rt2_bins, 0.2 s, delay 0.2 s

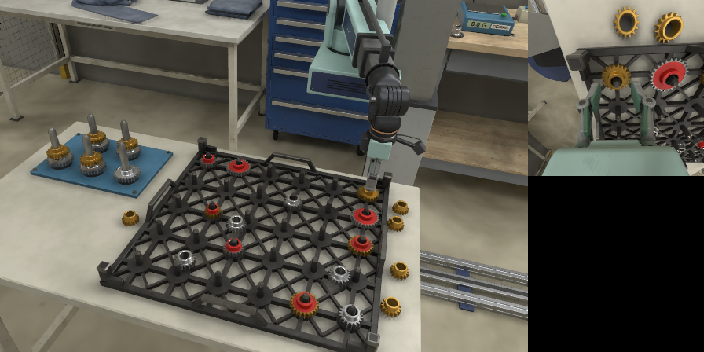R -97 543 70, 0 0 -100, 0 100 0, 50. Base. Camera -51 1482 736, 20 -77 -60, -96 -28 4

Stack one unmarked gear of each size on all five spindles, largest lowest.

0 128 128 126 128 128 128 136 128 128 128
